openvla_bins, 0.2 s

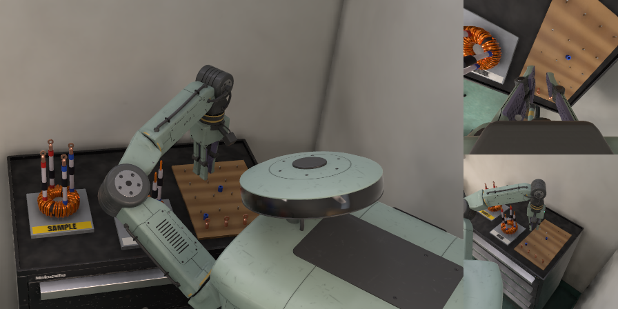R -66 34 1946, -10 83 56, 73 -32 61, 21. Base. Camera 1244, 10 -82 -56

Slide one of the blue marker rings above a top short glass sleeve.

144 129 158 128 122 125 44 128 128 128
